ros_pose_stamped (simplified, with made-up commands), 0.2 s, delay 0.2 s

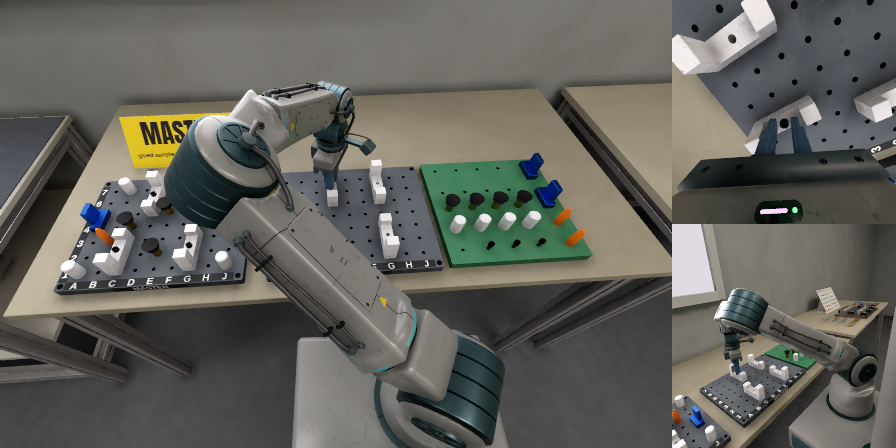R 548 153 59, 0 1 -100, -94 35 0, 19. Base. Head -1 54. Camera -4 150 645, 58 -1 -81, -1 -100 0
pose: {position: {x: 0.5483, y: 0.1528, z: 0.0594}, orientation: {x: -0.568, y: 0.823, z: 0.003, w: 0.002}}
gripper: {position: 0.0195}
base: {forward: 0.0000, left: 0.0000, turn_left: 0.000}
head: {pan: -0.015, tilt: 0.950}

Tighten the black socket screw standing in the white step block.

pose: {position: {x: 0.5489, y: 0.1527, z: 0.0602}, orientation: {x: -0.862, y: 0.507, z: 0.001, w: 0.003}}
head: {pan: -0.017, tilt: 0.949}
